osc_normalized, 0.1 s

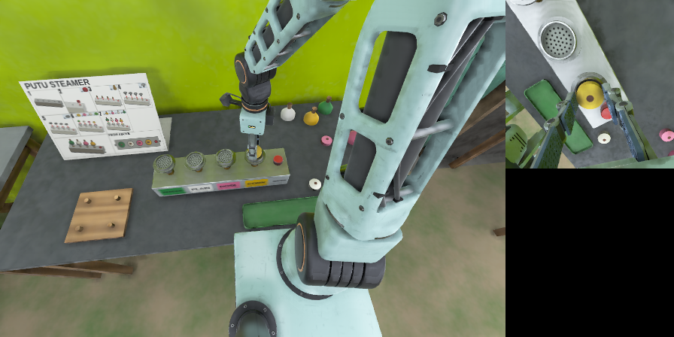R 374 95 986, 0 0 -100, 97 -23 0, 44. Base. Head -4 60. Camera -14 130 1530, 50 -4 -87, -8 -100 0

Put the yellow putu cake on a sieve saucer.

[0.001, 0.003, -0.020, 0.000, 0.000, 0.000, 0.40, 0.000, 0.000, 0.000, 0.000, 0.000]
